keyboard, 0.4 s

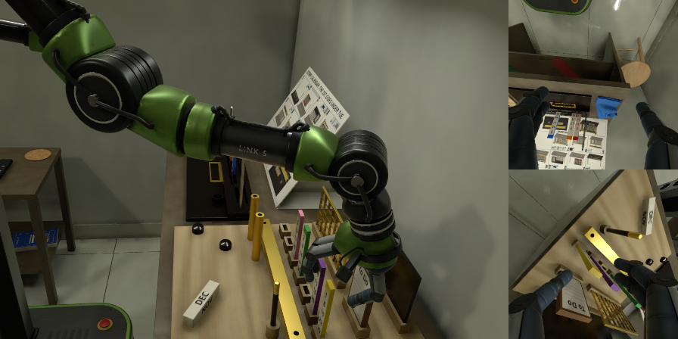R 165 485 519, -22 94 26, -83 -32 46, 59, tips 0 -38 145, 12 38 147, -12 38 146. L -349 464 1172, 47 88 7, -14 0 99, 126, tips 0 72 146, 12 -71 147, -12 -71 147. Base. Camera 1423, 4 48 88, 100 -7 0

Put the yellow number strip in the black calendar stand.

R> x24 thumb 0 19 1 index 0 -16 1 L> x1
